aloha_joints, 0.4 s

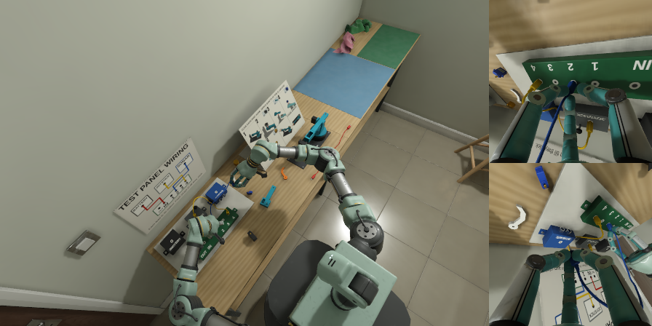R joints 73 43 -65 88 -111 79 103, 616 -166 972, 29 54 -79, -15 84 52, 8, tips 0 -9 146, 7 7 147, -16 6 152. L joints 74 24 -76 86 -130 90 147, 579 38 890, 15 -32 -94, -37 86 -35, 12, tips 0 20 146, 10 -6 147, -9 -6 147. Torso joints 353. Base. Camera 131 167 2069, 41 -34 -85, -76 -65 -10
[1.296, 0.416, -1.324, 1.505, -2.273, 1.579, 2.558, 0.09, 0.000, 0.020, 0.146, 0.010, -0.006, 0.147, -0.009, -0.006, 0.147, 1.282, 0.756, -1.141, 1.530, -1.944, 1.380, 1.793, 0.06, 0.000, -0.009, 0.146, 0.007, 0.007, 0.147, -0.016, 0.006, 0.152, 0.353, 0.000, 0.000, 0.000]

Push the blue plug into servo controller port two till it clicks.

[1.279, 0.411, -1.333, 1.486, -2.277, 1.569, 2.550, 0.00, 0.000, 0.020, 0.146, -0.001, 0.000, 0.143, -0.002, 0.001, 0.143, 1.283, 0.752, -1.142, 1.521, -1.943, 1.381, 1.788, 0.00, 0.000, -0.008, 0.146, -0.007, 0.005, 0.140, -0.001, 0.005, 0.147, 0.353, 0.000, 0.000, 0.000]
